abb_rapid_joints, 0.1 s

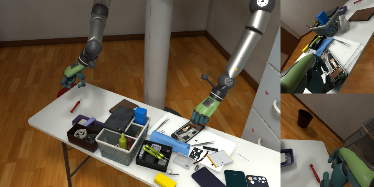R joints 15 11 -31 76 -22 -80 84, 533 -221 123, 2 -4 -100, 61 -79 4, 16, tips 17 24 105, 17 68 107, 6 43 74, -10 40 66, -21 39 59. L joints 37 53 -97 67 21 6 48, 435 365 39, 0 -3 -100, -86 52 -1, 4, tips 18 -33 107, 18 -61 108, 6 -43 74, -10 -40 66, -21 -39 60. Camera 1317 447 811, -75 -31 -59, -39 92 1
T_ROB_R: MoveAbsJ [15.4,10.7,-30.5,76.5,-22.4,-79.5,84.2], vmax, fine, tool0;
T_ROB_R: g_MoveTo 16.4;
T_ROB_R: Set_thumb [16.6,24.2,105.5];
T_ROB_R: Set_index [17.2,67.9,107.1];
T_ROB_R: Set_middle [6.2,43.3,73.9];
T_ROB_R: Set_ring [-9.8,40.0,65.9];
T_ROB_R: Set_little [-21.2,39.4,59.3];
T_ROB_L: MoveAbsJ [37.4,53.5,-96.6,67.1,21.0,6.3,47.6], vmax, fine, tool0;
T_ROB_L: g_MoveTo 4.2;
T_ROB_L: Set_thumb [17.8,-32.8,106.6];
T_ROB_L: Set_index [18.0,-60.8,108.0];
T_ROB_L: Set_middle [6.1,-43.3,74.0];
T_ROB_L: Set_ring [-9.9,-40.4,66.1];
T_ROB_L: Set_little [-21.2,-39.2,59.5];

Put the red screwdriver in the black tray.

T_ROB_R: MoveAbsJ [15.4,7.3,-29.2,67.2,-26.8,-77.6,94.0], vmax, fine, tool0;
T_ROB_R: g_MoveTo 18.5;
T_ROB_R: Set_thumb [16.5,23.3,105.9];
T_ROB_R: Set_index [16.4,70.0,107.4];
T_ROB_R: Set_middle [6.2,43.5,74.7];
T_ROB_R: Set_ring [-9.9,40.0,66.6];
T_ROB_R: Set_little [-21.0,39.6,59.7];
T_ROB_L: g_MoveTo 4.0;
T_ROB_L: Set_thumb [17.7,-33.6,105.8];
T_ROB_L: Set_index [18.0,-60.4,107.9];
T_ROB_L: Set_middle [6.1,-43.4,74.1];
T_ROB_L: Set_little [-21.1,-38.9,59.2];
